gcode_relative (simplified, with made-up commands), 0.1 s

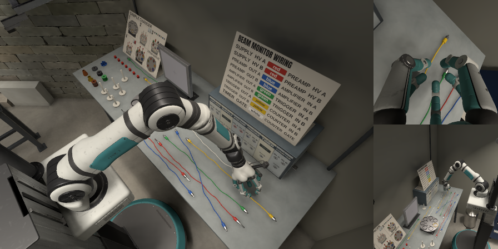R 556 -343 90, -1 -60 -80, -97 21 -15, 41, tips 0 -29 146, 27 -9 146, 17 23 146, -17 23 146, -27 -9 146. Base. Camera 186 -435 1064, 34 46 -82, 74 -67 -7

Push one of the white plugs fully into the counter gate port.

G91 G1 X7.2 Y19.0 Z-0.9 A-0.8 B0.0 C1.1 S42.3
